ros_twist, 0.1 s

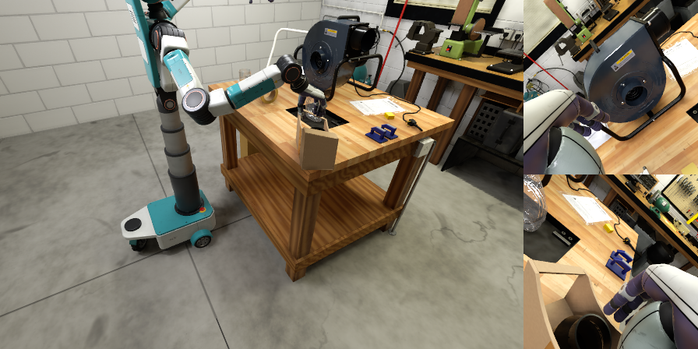R 414 -619 1047, 7 -2 -100, 100 -4 7, 44, tips 15 18 122, 21 76 123, 4 77 123, -13 76 120, -28 80 107. L 519 -52 1370, 0 0 -100, -100 0 0, 93, tips 15 10 122, 21 -103 119, 4 -105 123, -13 -106 119, -28 -102 98. Camera -219 -1347 1487, 40 68 -62, 87 -49 1

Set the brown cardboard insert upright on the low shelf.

right_twist: {linear: {x: -0.038, y: 0.014, z: -0.009}, angular: {x: 0.00, y: -0.09, z: -0.68}}
right_gripper: {position: 0.040}
right_thumb: {thumb_x: 0.001, thumb_y: 0.035, thumb_z: -0.002}
right_index: {index_x: 0.000, index_y: -0.025, index_z: 0.001}
right_middle: {middle_x: 0.000, middle_y: -0.034, middle_z: -0.002}
right_ring: {ring_x: 0.000, ring_y: -0.025, ring_z: 0.000}
right_little: {little_x: -0.001, little_y: -0.030, little_z: 0.014}
left_twist: {linear: {x: -0.001, y: 0.002, z: 0.000}, angular: {x: 0.00, y: 0.00, z: 0.00}}
left_gripper: {position: 0.093}
left_thumb: {thumb_x: 0.000, thumb_y: 0.000, thumb_z: 0.000}
left_index: {index_x: 0.000, index_y: 0.000, index_z: 0.000}
left_middle: {middle_x: 0.000, middle_y: 0.000, middle_z: 0.000}
left_ring: {ring_x: 0.000, ring_y: 0.000, ring_z: 0.000}
left_little: {little_x: 0.000, little_y: 0.000, little_z: 0.000}
